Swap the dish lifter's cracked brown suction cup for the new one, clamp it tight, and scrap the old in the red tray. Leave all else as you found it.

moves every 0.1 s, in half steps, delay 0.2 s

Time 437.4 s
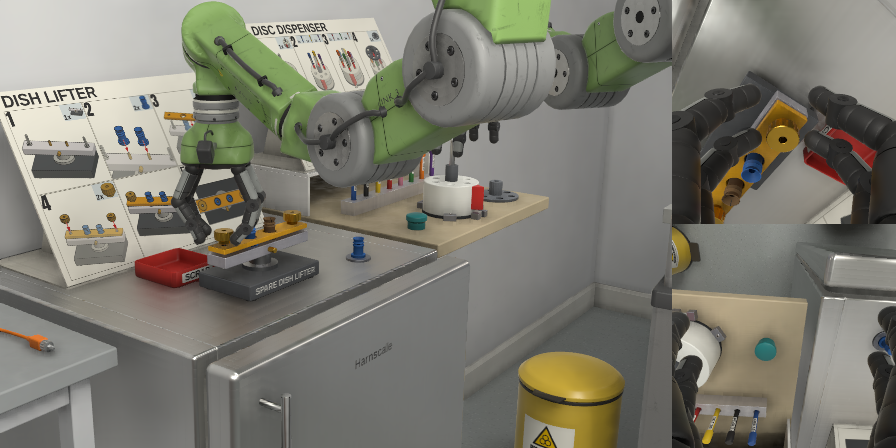C516 R553563606500600500448500415126t518426647i518574647m482574647r482426647e581528540 L461581533500600500404500527032t518524646i518476647m482475646r482524646e508538475

L489498508502600501500
L492500511502600501500
L493498512500600500500
L498498512502600501500
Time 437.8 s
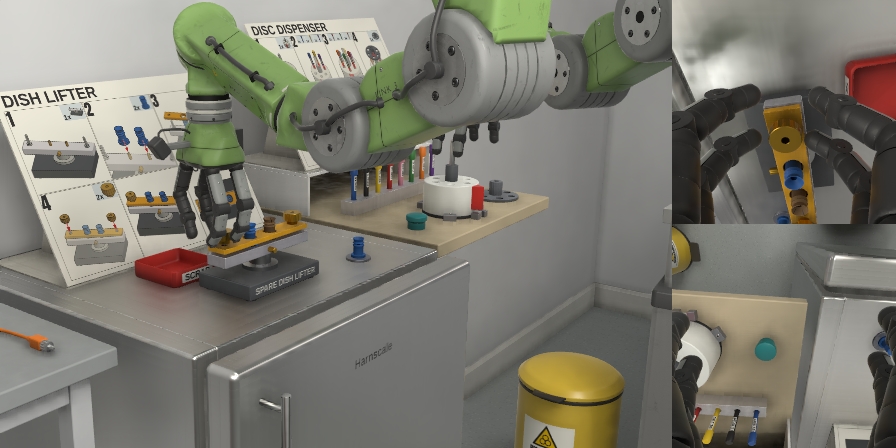C516 R553563606500600500448500415126t518426647i518574647m482574647r482426647e581528540 L458582535500600500448500586032t518524646i518476647m482475646r482524646e507534477

L500498513502600501500
L504498514502600501500
L506498514500600500500
L508500511500586500500
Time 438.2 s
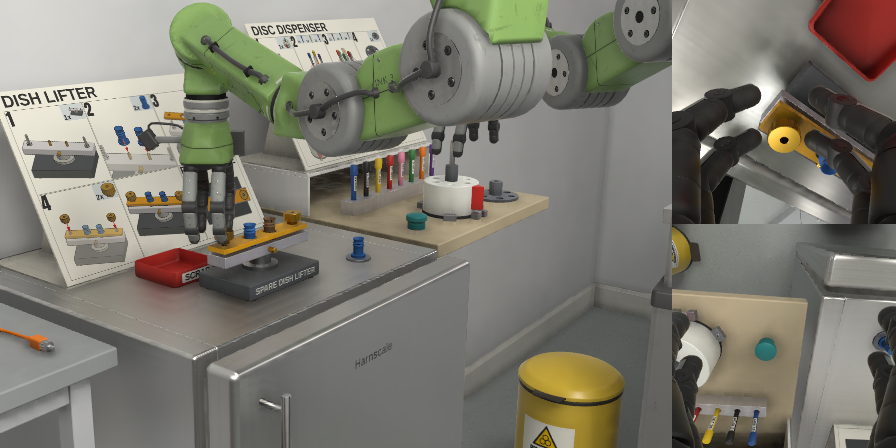C516 R553563606500600500448500415126t518426647i518574647m482574647r482426647e581528540 L457582538500600500521500598032t518524646i518476647m482475646r482524646e506531479

L508500506502568501500
L504500500502538501500
hold
L501498498500502500500
